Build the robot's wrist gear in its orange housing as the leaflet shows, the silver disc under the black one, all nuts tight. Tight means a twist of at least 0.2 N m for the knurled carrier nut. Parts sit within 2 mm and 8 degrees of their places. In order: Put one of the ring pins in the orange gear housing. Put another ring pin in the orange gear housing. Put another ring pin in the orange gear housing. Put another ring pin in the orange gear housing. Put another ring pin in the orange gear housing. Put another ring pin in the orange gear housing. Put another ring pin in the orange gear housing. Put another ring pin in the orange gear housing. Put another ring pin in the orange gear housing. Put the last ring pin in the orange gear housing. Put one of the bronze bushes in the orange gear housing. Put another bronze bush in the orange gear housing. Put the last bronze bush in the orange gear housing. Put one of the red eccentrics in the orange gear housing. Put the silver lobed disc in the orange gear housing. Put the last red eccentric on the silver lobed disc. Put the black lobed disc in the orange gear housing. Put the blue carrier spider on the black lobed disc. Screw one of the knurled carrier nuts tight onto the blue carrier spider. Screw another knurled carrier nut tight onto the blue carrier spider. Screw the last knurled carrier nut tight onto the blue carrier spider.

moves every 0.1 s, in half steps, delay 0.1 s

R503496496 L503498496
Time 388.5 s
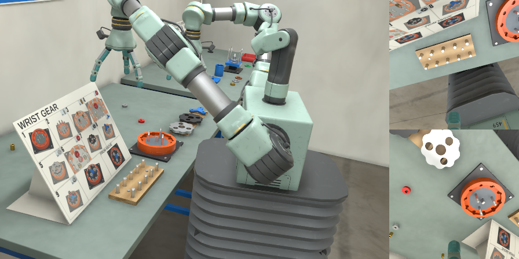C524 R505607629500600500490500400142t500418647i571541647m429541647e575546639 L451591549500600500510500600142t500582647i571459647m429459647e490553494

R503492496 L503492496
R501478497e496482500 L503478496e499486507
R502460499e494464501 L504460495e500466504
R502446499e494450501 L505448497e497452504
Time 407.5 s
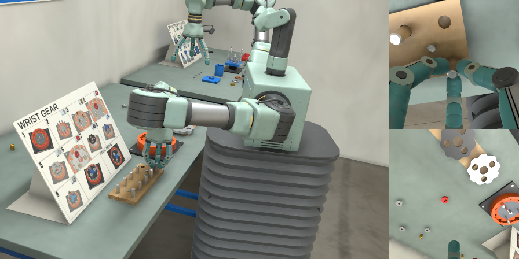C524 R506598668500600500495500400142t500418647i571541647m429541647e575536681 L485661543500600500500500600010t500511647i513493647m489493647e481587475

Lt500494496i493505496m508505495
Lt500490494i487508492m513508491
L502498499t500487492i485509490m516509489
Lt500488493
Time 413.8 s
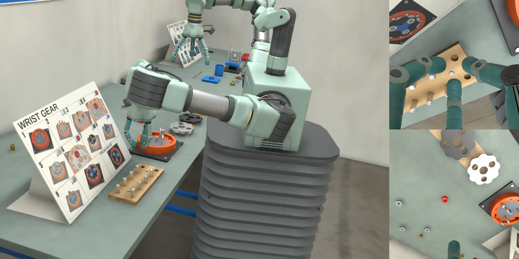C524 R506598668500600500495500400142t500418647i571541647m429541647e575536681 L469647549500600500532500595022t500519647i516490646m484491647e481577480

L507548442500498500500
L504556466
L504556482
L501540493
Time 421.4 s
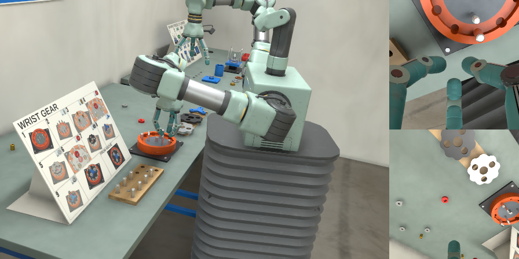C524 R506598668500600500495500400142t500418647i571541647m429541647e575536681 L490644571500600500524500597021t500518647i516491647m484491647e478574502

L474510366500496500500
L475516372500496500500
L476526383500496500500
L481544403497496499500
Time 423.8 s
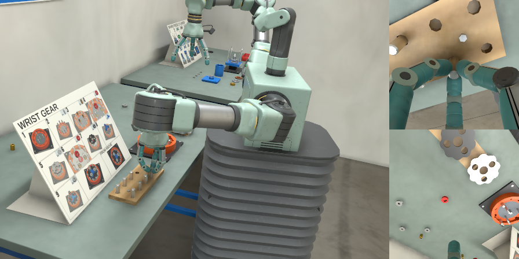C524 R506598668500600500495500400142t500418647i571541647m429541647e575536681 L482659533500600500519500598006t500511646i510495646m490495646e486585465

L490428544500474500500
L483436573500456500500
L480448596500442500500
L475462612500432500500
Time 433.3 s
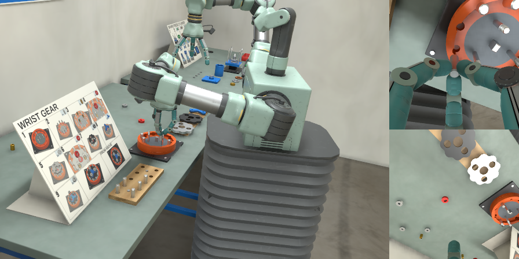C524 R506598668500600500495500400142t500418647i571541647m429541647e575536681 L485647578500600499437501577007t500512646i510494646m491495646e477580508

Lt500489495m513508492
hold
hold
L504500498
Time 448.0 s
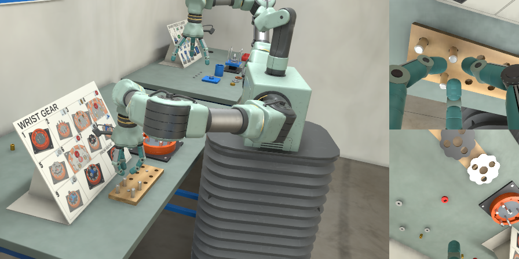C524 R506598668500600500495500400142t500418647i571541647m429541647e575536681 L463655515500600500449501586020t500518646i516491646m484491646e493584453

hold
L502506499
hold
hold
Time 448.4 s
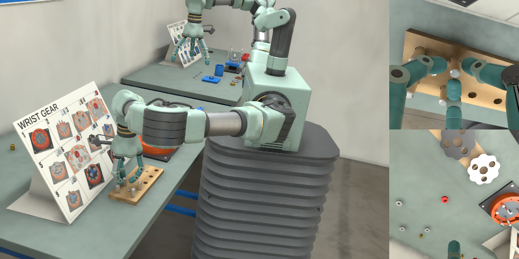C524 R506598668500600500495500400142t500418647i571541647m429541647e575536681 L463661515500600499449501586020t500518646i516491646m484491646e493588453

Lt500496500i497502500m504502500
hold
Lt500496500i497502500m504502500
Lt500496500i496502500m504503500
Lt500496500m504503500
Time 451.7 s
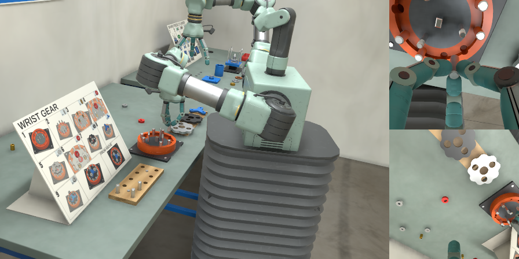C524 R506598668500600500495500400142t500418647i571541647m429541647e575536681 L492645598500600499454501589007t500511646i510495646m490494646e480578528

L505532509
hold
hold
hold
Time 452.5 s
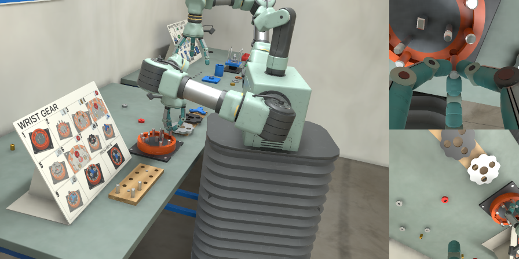C524 R506598668500600500495500400142t500418647i571541647m429541647e575536681 L493651601500600500454500589007t500511646i510495646m490494646e480583532

L501508497
L503510496
L504510498
L504510498
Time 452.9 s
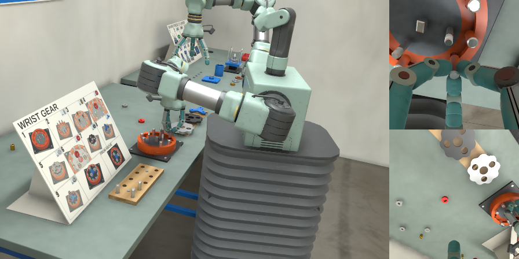C524 R506598668500600500495500400142t500418647i571541647m429541647e575536681 L493653601500600500454500589007t500511646i510495646m490494646e480584532

L502508499
L501510497
L501510497
L503510496
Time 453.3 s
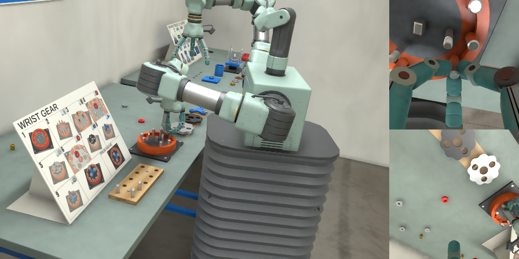C524 R506598668500600500495500400142t500418647i571541647m429541647e575536681 L493655601500600500454500589007t500511646i510495646m491494646e480585532

L504508498
hold
hold
hold
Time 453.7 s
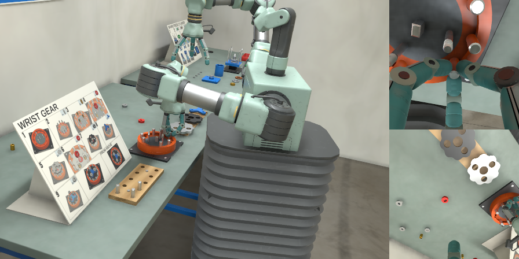C524 R506598668500600500495500400142t500418647i571541647m429541647e575536681 L493657601500600500454500589007t500511646i510495646m491494646e479587532

Lt500493496i491505495m509506495
Lt500498499i497502499m503502499
Lt500501500i501500500m499500500
Lt500502500i502499500m498499500
Lt500503500i503498500m497498500
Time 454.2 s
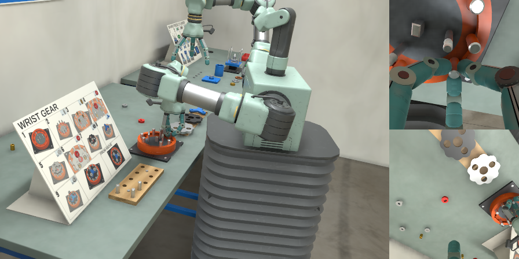C524 R506598668500600500495500400142t500418647i571541647m429541647e575536681 L493657601500600500454500589010t500513646i512494646m489494646e479587533

L501500497t500503500m497498500
Li502498500
L501498497t500502500m497498500
L501492497t500502500i502498500
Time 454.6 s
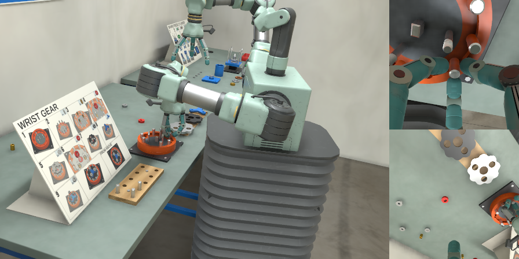C524 R506598668500600500495500400142t500418647i571541647m429541647e575536681 L493657601500600500454500589016t500516646i514492646m486492646e479587533

L502470495
L501446490
L497428474
L494426456
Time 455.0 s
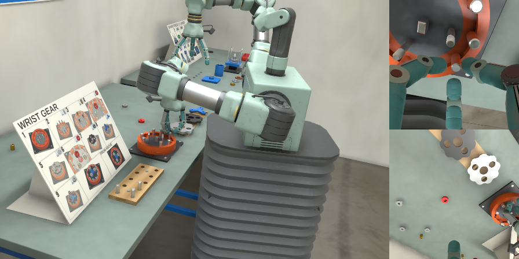C524 R506598668500600500495500400142t500418647i571541647m429541647e575536681 L492652600500600500454500589020t500518646i516491646m485491646e480584532

L488440429e490468428
L484456406502502499500
L480478385
L476488374500502500500
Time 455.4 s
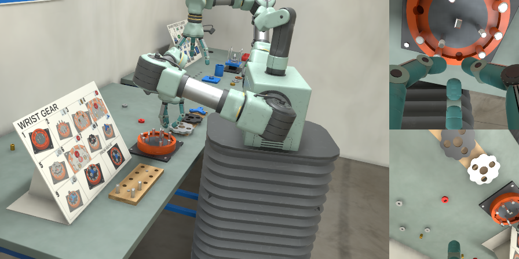C524 R506598668500600500495500400142t500418647i571541647m429541647e575536681 L490642588500600501454499589020t500518646i516491646m484491646e478578521

L476496369
L475498368497502499500
L477498367
L477498367499504498500
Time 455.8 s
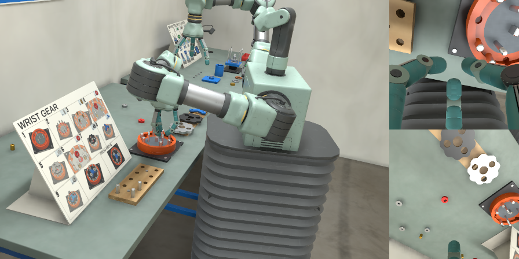C524 R506598668500600500495500400142t500418647i571541647m429541647e575536681 L485642565500600501455499589020t500518646i516491646m485491646e478576498

L477498367
L477498367
L477498367498502501500
L475498368
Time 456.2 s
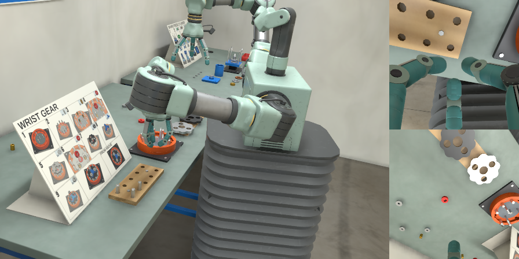C524 R506598668500600500495500400142t500418647i571541647m429541647e575536681 L481642542500600501457499590020t500518646i516491646m485491646e483576475

L476502374498502501500
L478512382500502500500
L483530400
L487550418
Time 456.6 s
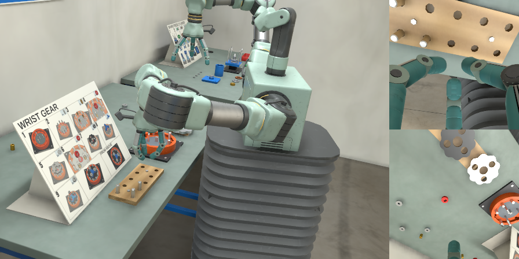C524 R506598668500600500495500400142t500418647i571541647m429541647e575536681 L477643521500600501458499591020t500518646i516491646m485491646e494577455

L491568446
L495576466
L498570485
L502556495
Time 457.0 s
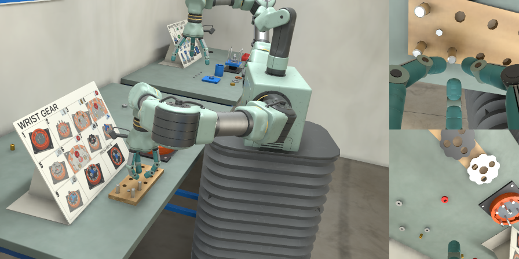C524 R506598668500600500495500400142t500418647i571541647m429541647e575536681 L475655512500600501458500591020t500518646i516491646m484491646e499584446

L502532499
hold
hold
hold
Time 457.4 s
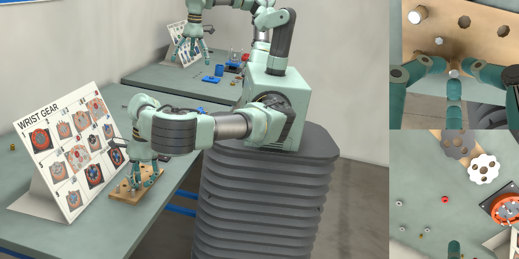C524 R506598668500600500495500400142t500418647i571541647m429541647e575536681 L475661511500600500458500591020t500518646i516491646m484491646e498588446

Lt500496500i497502500m503502500
hold
Lt500496500i497502500m504502500
Lt500496500i497502500m504502500
Lt500496500i497502500m504502500
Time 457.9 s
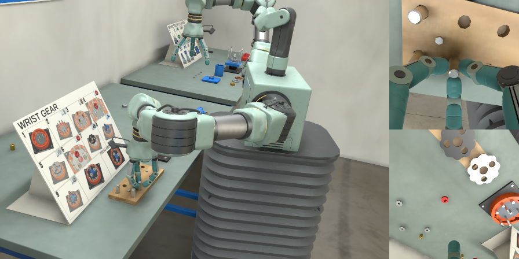C524 R506598668500600500495500400142t500418647i571541647m429541647e575536681 L475661511500600501458500591013t500514646i513493646m488493646e498588446

Lt500496500i496502500m504502500
Lt500499500i499500500m501501500
Lt500496497i493504496m506504496
Lt500491495i488507492m512507492
Lt500489494i486508491m514508491
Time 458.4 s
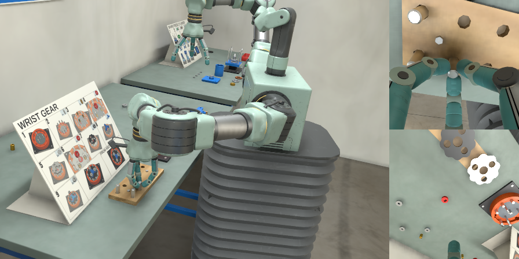C524 R506598668500600500495500400142t500418647i571541647m429541647e575536681 L475661511500600501458500591009t500512647i512493647m490494647e498588446

L503492501
L503470501
L501444506
L501422518500502500500
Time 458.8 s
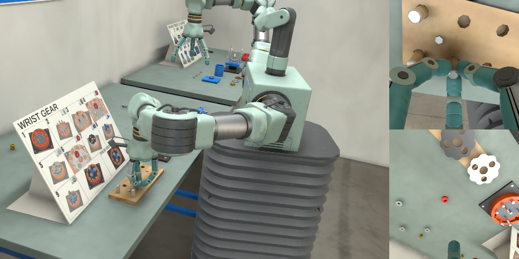C524 R506598668500600500495500400142t500418647i571541647m429541647e575536681 L475660512500600500458500591007t500511646i511494646m491495646e498588446

L501414534
L499424556500504500500
L497440577500504500500
L495462599500506500500
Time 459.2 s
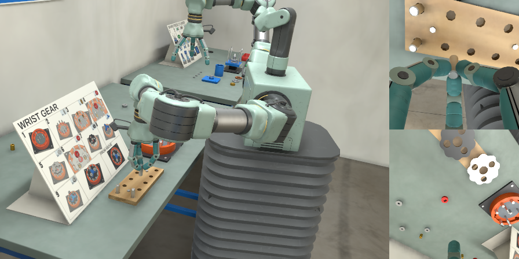C524 R506598668500600500495500400142t500418647i571541647m429541647e575536681 L475646516500600501459499591007t500511646i511494646m491495646e497580450

L493478616500506500500
L494490626500506500500
L495496631500506500500
L496498633500508500500
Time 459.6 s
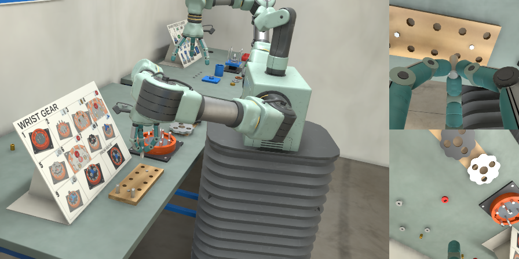C524 R506598668500600500495500400142t500418647i571541647m429541647e575536681 L473642535500600500462500593007t500511646i511494646m491495646e487576467

L496498633501508502500
L495498631501508502500
L494498629501506502500
L494498629502508499500i488508493
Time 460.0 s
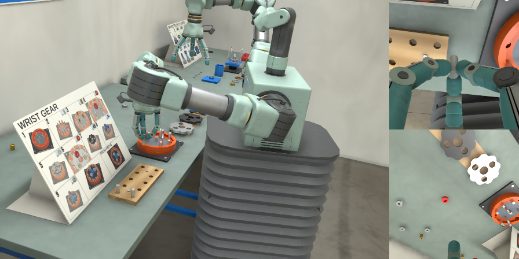C524 R506598668500600500495500400142t500418647i571541647m429541647e575536681 L472642559500600500466500594007t500511646i511494646m491495646e479576489

L495498631503508501500
L495500631503508501500
L496506625501506502500
L497518611501506502500
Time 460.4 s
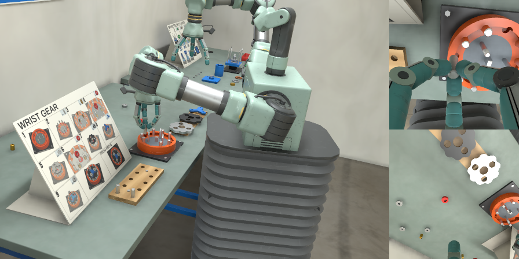C524 R506598668500600500495500400142t500418647i571541647m429541647e575536681 L470642582500600500471500596007t500511646i511494646m491495646e478576512

L497532591
L498542558
L499544530
L500530509
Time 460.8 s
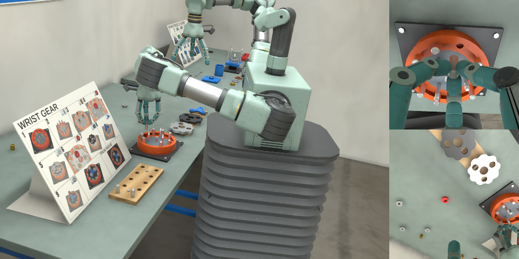C524 R506598668500600500495500400142t500418647i571541647m429541647e575536681 L470647599500600500473500596007t500511646i511494646m491495646e480580530

hold
hold
hold
L502498499
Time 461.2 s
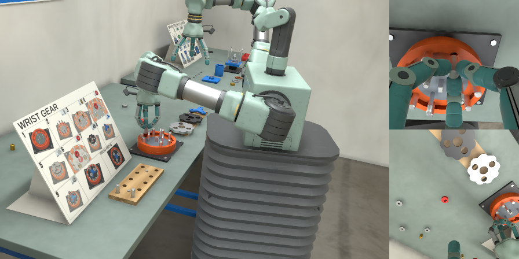C524 R506598668500600500495500400142t500418647i571541647m429541647e575536681 L469651601500600500473500596007t500511646i511494646m491495646e480583531

L502502499
L502506499
L501510497
L501510497
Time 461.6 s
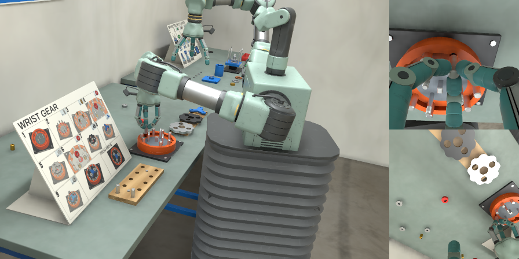C524 R506598668500600500495500400142t500418647i571541647m429541647e575536681 L469652601500600500473500596007t500511646i511494646m491495646e480584531

L501512497
L502510499
L504512498
L504510498
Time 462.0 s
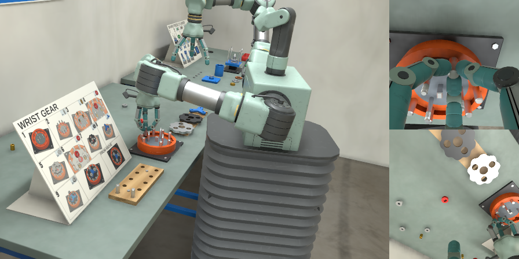C524 R506598668500600500495500400142t500418647i571541647m429541647e575536681 L469654601500600500473500596007t500511646i511494646m491495646e479585531

L503512496
L501510497
Li488509492
hold
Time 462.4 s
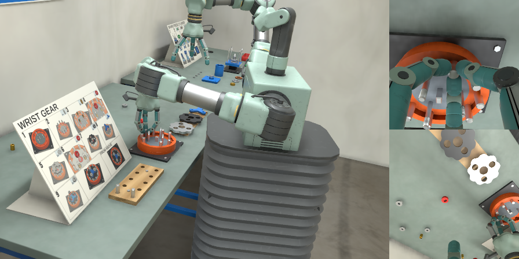C524 R506598668500600500495500400142t500418647i571541647m429541647e575536681 L469656601500600500473500596007t500511646i511494646m491495646e479587531

hold
Lt500492496i491506495m509505495
Lt500498499i497502499m503501499
Lt500501500i501500500m499500500
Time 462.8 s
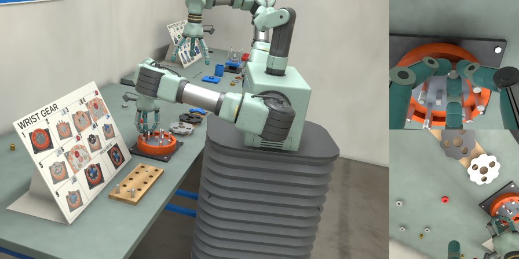C524 R506598668500600500495500400142t500418647i571541647m429541647e575536681 L469657601500600500473500596007t500511646i511494646m491495646e479587531

Lt500502500i502499500m498499500
Lt500503500i503498500m497498500
Lt500504500i503498500m497498500
Lm497498500
Lt500503500m497498500
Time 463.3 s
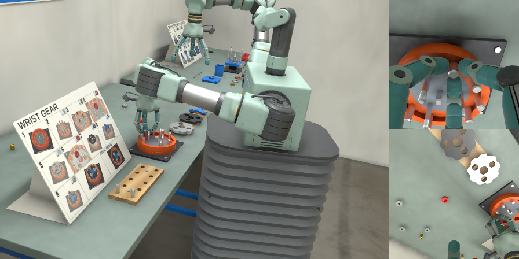C524 R506598668500600500495500400142t500418647i571541647m429541647e575536681 L469657601500600500473500596014t500515646i514493646m488493646e479587531

L503492496i501499500
L502470495
L502446487m499500500
L501428472500502500500
